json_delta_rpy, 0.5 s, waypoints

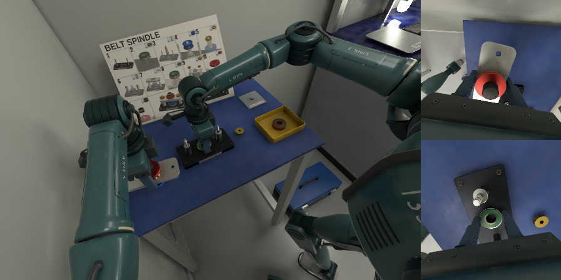R 539 -69 30, 1 0 -100, 81 -58 0, 46. L 564 124 114, 0 -1 -100, 72 -69 1, 58. Base. Camera 259 245 545, 40 -50 -77, -85 -51 -11

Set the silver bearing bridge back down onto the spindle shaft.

{"right": {"position": {"x": 0.5, "y": 0.0, "z": -0.5}, "rotation": {"roll": 0.1, "pitch": -0.2, "yaw": 0.0}, "grip": 0.53}, "left": {"position": {"x": -0.4, "y": -0.1, "z": 2.6}, "grip": 0.43}, "base": {"forward": -0.2, "left": 0.0, "turn_left": 0.0}}
